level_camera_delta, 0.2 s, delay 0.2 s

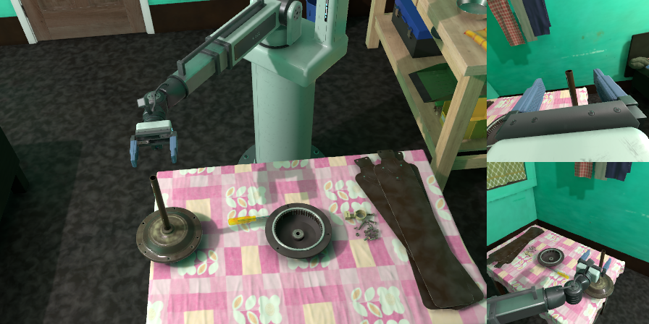R -289 954 901, 10 0 -100, -100 0 -10, 94. Camera 1252, -4 74 68, 100 5 0

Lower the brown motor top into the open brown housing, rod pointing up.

R501502484500490500461
